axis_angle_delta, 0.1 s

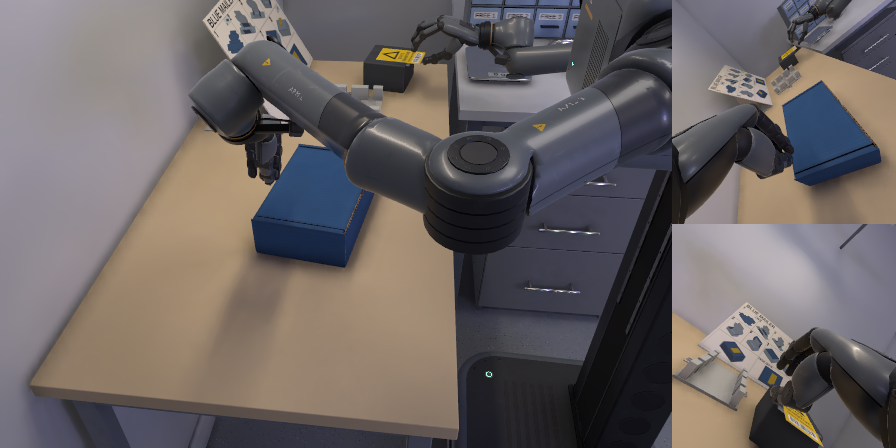R 382 -505 126, 76 -3 -65, 65 -1 76, 26, tips 17 25 123, 25 68 125, 6 68 124, -14 68 121. L 595 115 174, 0 -6 -100, -7 100 -6, 0, tips 16 -40 122, 24 -52 125, 6 -50 124, -13 -52 121. Base. Camera 348 865 699, 14 -76 -63, -99 -16 -3

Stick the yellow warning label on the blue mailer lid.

right position: -2.3 -4.8 -0.5; rotation: 0.00 -0.69 -0.73 4.1; gripper: 2.6; thumb: 0.0 0.0 0.0; index: 0.0 0.0 0.0; middle: 0.0 0.0 0.0; ring: 0.0 0.0 0.0
left position: 0.0 0.0 0.0; rotation: 0.09 0.14 0.99 0.1; thumb: 0.0 -0.2 -0.1; index: 0.0 0.2 -0.1; middle: 0.0 0.1 0.0; ring: 0.0 0.0 0.0
base: 0.0 0.0 0.0
